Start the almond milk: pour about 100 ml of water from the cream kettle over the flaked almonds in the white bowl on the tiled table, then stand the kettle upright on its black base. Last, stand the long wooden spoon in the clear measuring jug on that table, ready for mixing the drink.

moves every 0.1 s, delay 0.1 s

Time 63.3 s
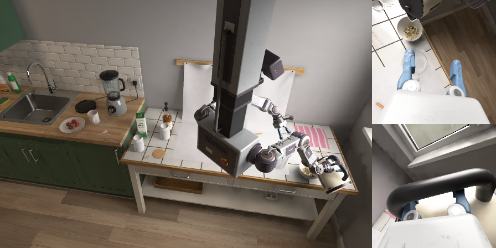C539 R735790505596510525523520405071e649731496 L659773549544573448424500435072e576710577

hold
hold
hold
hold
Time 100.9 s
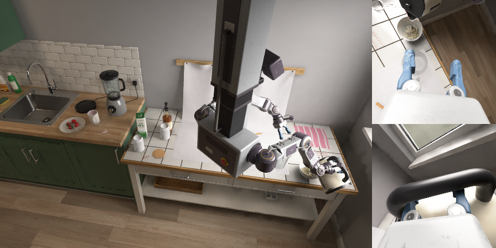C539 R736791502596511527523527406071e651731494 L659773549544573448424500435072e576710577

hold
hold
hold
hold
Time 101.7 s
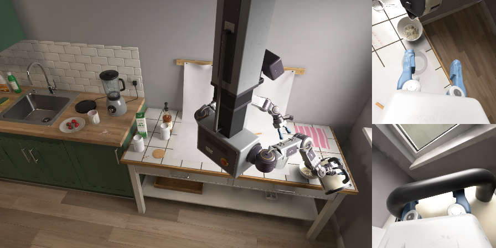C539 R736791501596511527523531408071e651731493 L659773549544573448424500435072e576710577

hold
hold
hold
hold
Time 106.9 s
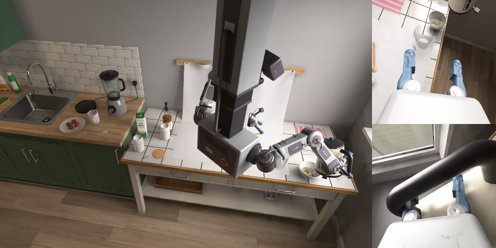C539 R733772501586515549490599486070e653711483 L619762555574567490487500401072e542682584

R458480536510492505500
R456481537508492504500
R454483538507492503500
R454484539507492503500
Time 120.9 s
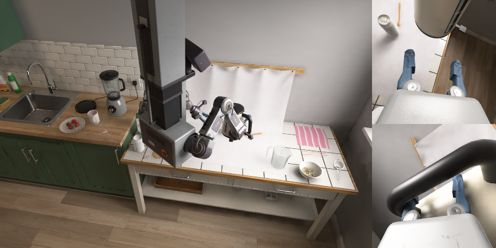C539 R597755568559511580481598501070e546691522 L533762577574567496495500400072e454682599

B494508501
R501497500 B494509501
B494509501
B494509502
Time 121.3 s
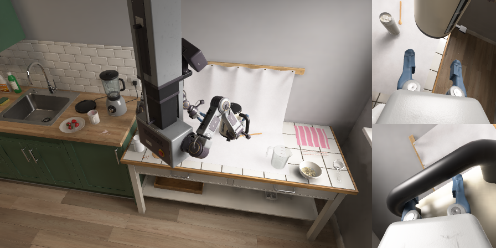C539 R592755569558511580481598500070e541690523 L528762578574567496495500400072e448682600

B494508502
B494508501
B495507501
B495506501
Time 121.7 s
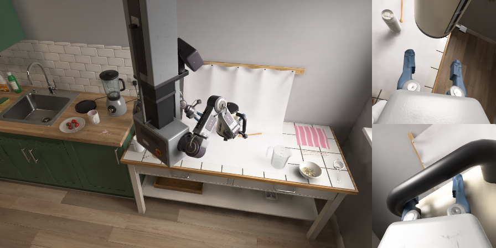C539 R589755570558511581481598500070e538690524 L524762579574567497496500400072e445682600

B496505501
B497504501
B498503501
hold
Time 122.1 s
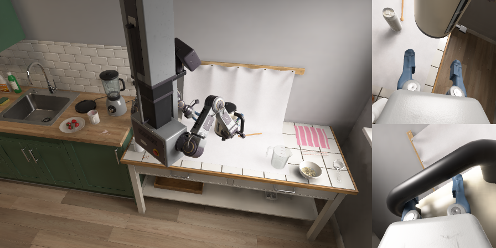C539 R586755571558511581481598500070e535690525 L521762579574567497496500400072e442682601

B499501500
B499502500
B498503500
B497504500
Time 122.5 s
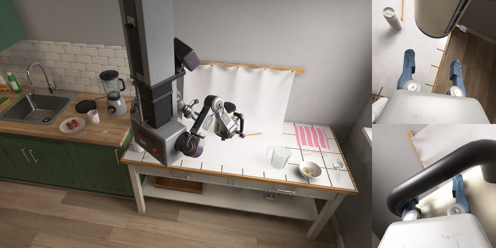C539 R585755571558511581481598500070e534690525 L521762579574567497496500400072e441682601

B496505501
B496506501
B495507501
B494508501
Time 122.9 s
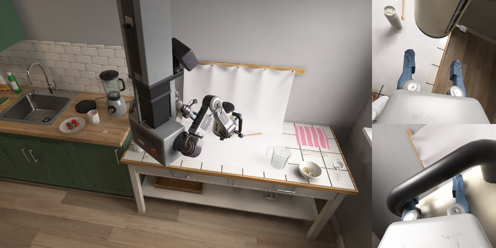C539 R582755572558511581481598500070e532690525 L518762580574567497496500400072e439682601

B493509502
B494509502
B494509502
B494508501
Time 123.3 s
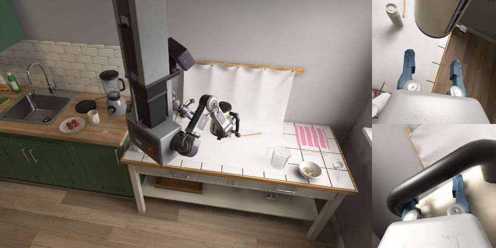C539 R577755573557511581481598500070e526690527 L513762581574567497497500400072e433682602

B494508501
B495507501
B496506501
B496505501
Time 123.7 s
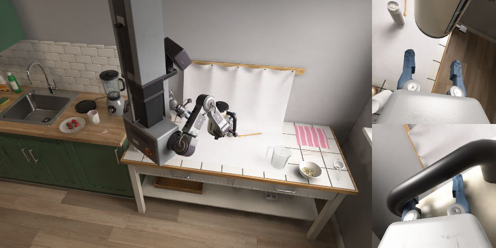C539 R573755574557511582481598500070e523690527 L509762582574567498497500400072e429682602

B497504501
B498503501
hold
hold
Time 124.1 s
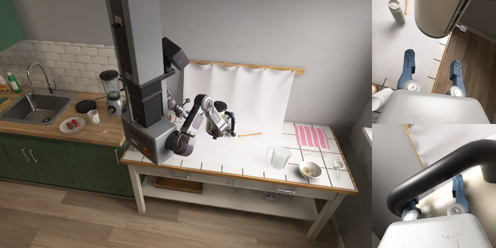C539 R571755575557511582481598500070e521690528 L507762582574567498497500400072e427682602

B500500500
B499501500
hold
B499502500
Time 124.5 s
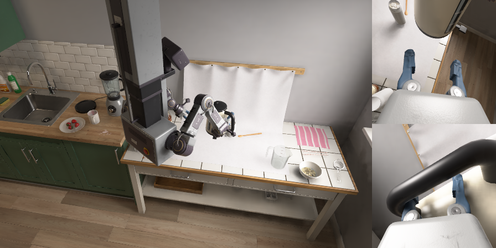C539 R571755575557511582481598500070e521690528 L506762582574567498497500400072e427682602

B499502500
B498502500
B498502500
B498502501
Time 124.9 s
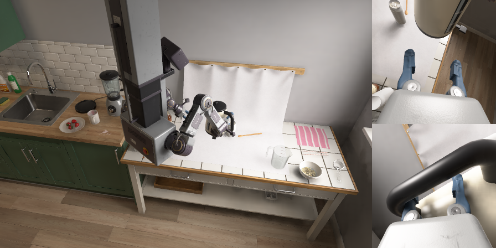C539 R570755575557511582481598500070e520690528 L505762582574567498497500400072e426682603

B498503501
B498503501
B498504500
B497504500
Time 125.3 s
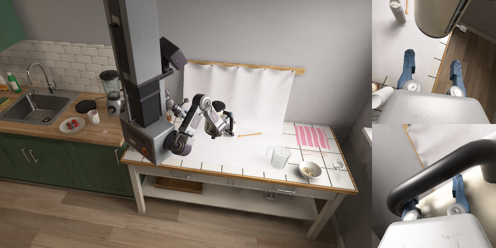C539 R568755575556511582481598500070e518690528 L504762582574567498497500400072e424682603

B497504501
B497504501
B497505501
B496505501
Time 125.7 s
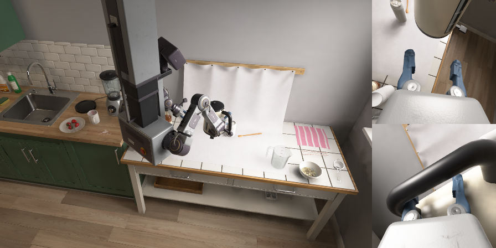C539 R566755576556511582481598500070e517690528 L502762583574567498498500400072e422682603

B496506501
B496506501
B496506501
B495506501
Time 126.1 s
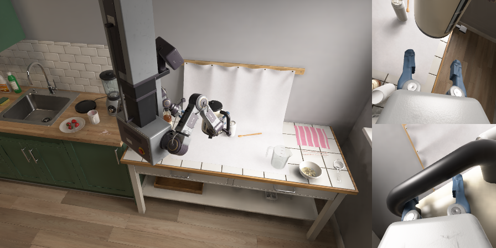C539 R563755577556511582481598500070e513690529 L499762584574567498498500400072e418682603

B495506501
B495507501
B495507501
B494508501
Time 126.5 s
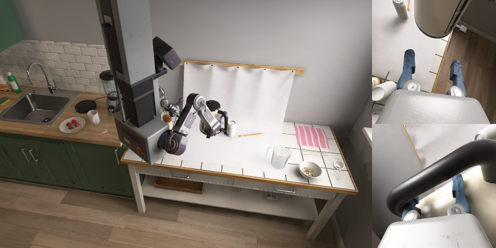C539 R560755577556511582481598500070e509690530 L495762584574567499498500400072e415682604

B494508501
B494508502
B494508502
B494508501
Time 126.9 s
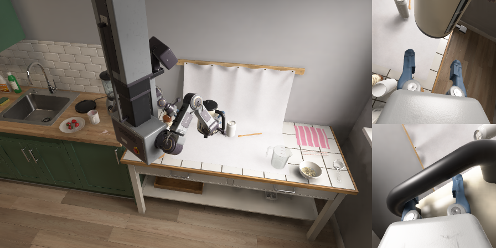C539 R556755578556511582481598500070e506690530 L491762585574567499499500400072e411682604

B494509501
B494509502
B493510502
B493510501
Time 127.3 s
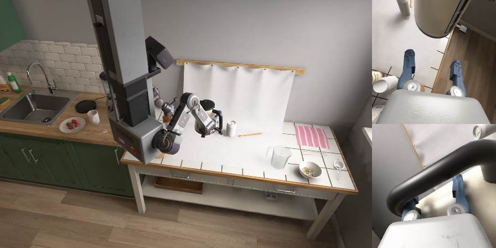C539 R551755579555511583481598500070e502690531 L487762586574567499499500400072e407682605

B493510501
B493510502
B492510502
B492510502
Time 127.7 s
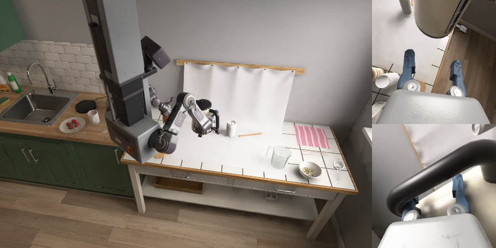C539 R545755581555511583481598499070e495690533 L481762587574567500499500400072e400682605

B492511502
B492511502
B492511502
B492511502
